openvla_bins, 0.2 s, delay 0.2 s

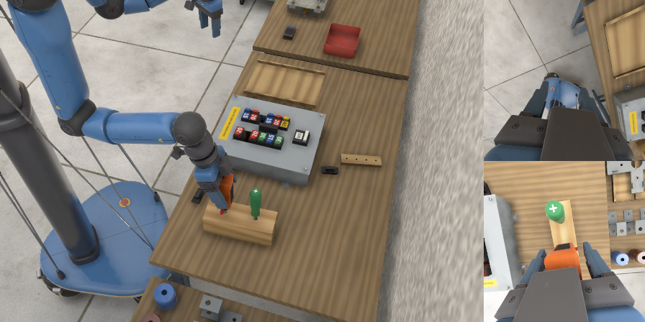R -40 76 1138, 33 66 67, -25 75 -62, 72. L -111 -466 1586, 0 63 78, 62 60 -49, 60. Base. Camera 1102, 0 -63 -78

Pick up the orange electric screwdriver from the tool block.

128 128 128 128 128 128 63 128 128 128 128 128 128 163 128 128 128
